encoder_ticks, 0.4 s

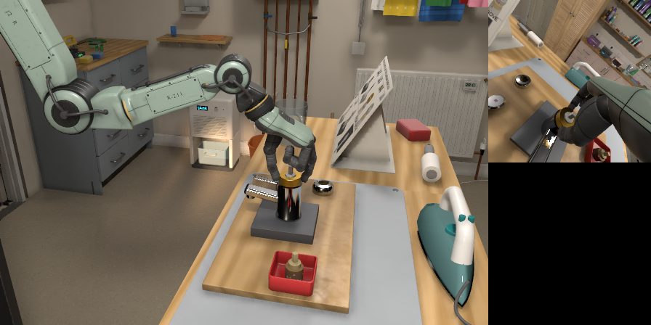R joints 5 15 93 -2 -72 4, 681 -44 148, 0 1 -100, 99 -16 0, 26, tips 20 25 149, 20 87 150, 8 54 76, -13 51 68. Torso joints 841. Base. Camera 521 -963 607, 6 91 -42, 100 -6 0
2110,2221,3110,2026,1231,2091,26,20,25,149,20,87,150,8,54,76,-13,51,68,841,0,0,2048

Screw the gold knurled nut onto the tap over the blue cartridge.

2025,2243,3077,1780,1151,2494,11,21,42,145,22,69,146,8,53,76,-13,52,67,841,0,0,2048
